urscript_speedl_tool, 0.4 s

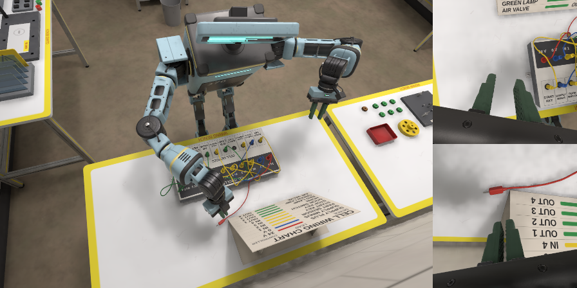R 93 936 176, 29 91 -31, 74 0 67, 6. L 475 774 556, -1 90 -43, -100 0 3, 28. Base. Camera 1056, 6 88 46, 100 -7 0

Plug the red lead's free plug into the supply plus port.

speedl(in_tool([0.010, -0.035, 0.140, 0.08, 0.00, 0.15]), a=5) # right
rq_move(237) # right
speedl(in_tool([0.000, 0.000, 0.000, 0.00, 0.00, 0.00]), a=5) # left
rq_move(191) # left
set_base([0.000, 0.000, 0.000])
